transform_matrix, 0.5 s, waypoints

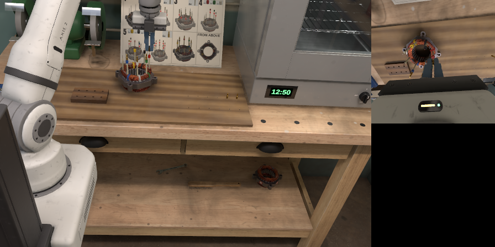R 601 -238 169, 0 0 -100, 2 -100 0, 5. Base. Camera -548 -306 767, 77 -6 -63, -1 -100 7
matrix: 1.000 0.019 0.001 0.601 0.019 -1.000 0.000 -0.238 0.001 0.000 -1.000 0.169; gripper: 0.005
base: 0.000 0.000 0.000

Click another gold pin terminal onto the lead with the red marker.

matrix: 1.000 0.019 0.001 0.602 0.019 -1.000 -0.001 -0.238 0.001 0.001 -1.000 0.158; gripper: 0.000
